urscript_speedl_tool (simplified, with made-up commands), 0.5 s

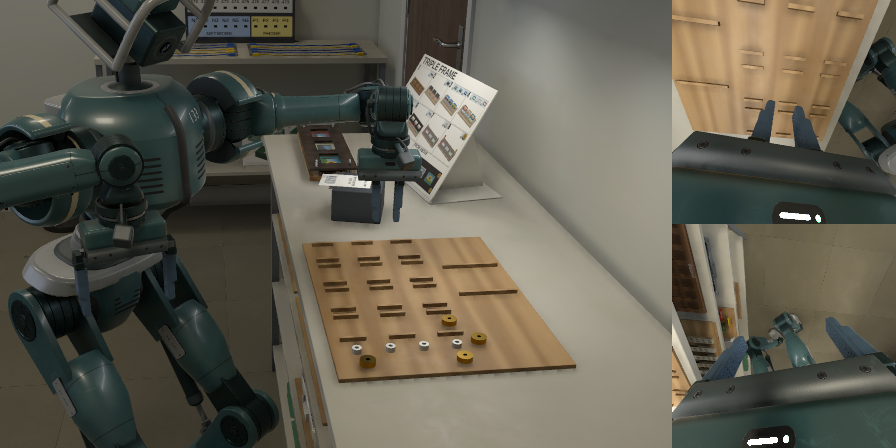R -284 572 1059, 0 100 0, -89 0 -46, 110. L 107 579 1415, 0 100 1, -100 0 -3, 26. Base. Camera 1513, 1 39 92, 100 -3 0

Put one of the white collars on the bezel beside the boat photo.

right: speedl(in_tool([0.000, 0.000, 0.000, 0.00, 0.00, 0.00]), a=5)
right: rq_move(0)
left: speedl(in_tool([0.232, 0.010, 0.005, 0.00, 0.00, 0.00]), a=5)
left: rq_move(195)
set_base([0.000, 0.000, 0.000])
